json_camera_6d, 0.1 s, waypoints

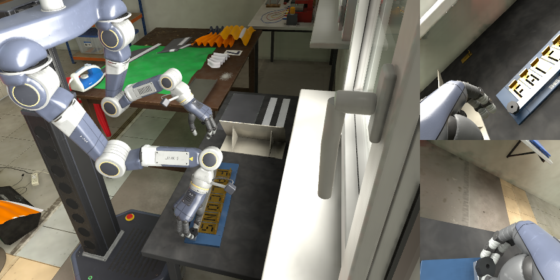R -52 278 1043, 7 81 58, -71 45 -55, 17, tips 9 31 123, 25 62 125, 7 63 124, -10 42 57, -22 42 51. L -30 -24 1305, 8 82 57, -91 -18 38, 43, tips 16 -17 125, 23 -76 125, 6 -76 126, -10 -40 66, -22 -39 59. Base. Camera 1579, -7 -82 -57
{"right": {"position": [-0.052, 0.278, 1.043], "rotation": [0.703, 0.370, -0.608, -0.708, 0.448, -0.546], "gripper": 0.017, "thumb": [0.009, 0.031, 0.123], "index": [0.025, 0.062, 0.125], "middle": [0.007, 0.063, 0.124], "ring": [-0.010, 0.042, 0.057], "little": [-0.022, 0.042, 0.051]}, "left": {"position": [-0.030, -0.024, 1.305], "rotation": [-0.409, 0.549, -0.729, -0.909, -0.178, 0.376], "gripper": 0.043, "thumb": [0.016, -0.017, 0.125], "index": [0.023, -0.076, 0.125], "middle": [0.006, -0.076, 0.126], "ring": [-0.010, -0.040, 0.066], "little": [-0.022, -0.039, 0.059]}, "base": [0.000, 0.000, 0.000]}

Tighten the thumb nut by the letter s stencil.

{"right": {"position": [-0.052, 0.277, 1.041], "rotation": [0.618, 0.414, -0.669, -0.782, 0.409, -0.470], "gripper": 0.003, "thumb": [0.027, 0.066, 0.106], "index": [0.020, 0.045, 0.118], "middle": [0.005, 0.047, 0.117], "ring": [-0.010, 0.043, 0.056], "little": [-0.021, 0.042, 0.051]}, "left": {"position": [-0.031, -0.025, 1.305], "rotation": [-0.413, 0.549, -0.727, -0.908, -0.181, 0.379], "gripper": 0.044, "thumb": [0.015, -0.017, 0.125], "index": [0.023, -0.076, 0.125], "middle": [0.006, -0.076, 0.126], "ring": [-0.010, -0.040, 0.066], "little": [-0.021, -0.040, 0.059]}, "base": [0.000, 0.000, -0.001]}
